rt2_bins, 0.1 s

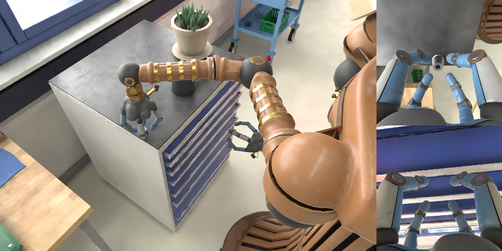R 514 -336 253, 100 1 -2, 1 63 77, 71, tips 0 -45 179, 45 0 179, 0 46 179, -46 0 179. L 718 121 606, 0 0 -100, -71 -71 0, 52, tips 0 36 179, 35 0 179, 0 -36 179, -36 0 179. Camera 129 574 1466, 40 -51 -77, -81 -59 -3

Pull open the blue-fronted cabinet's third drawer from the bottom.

0 127 120 112 125 132 127 162 128 128 128 128 128 128 128 128 128 128 128 128 128 128 125 128 128 128 187 128 128 128 128 128 128 128 128 128 128 128 128
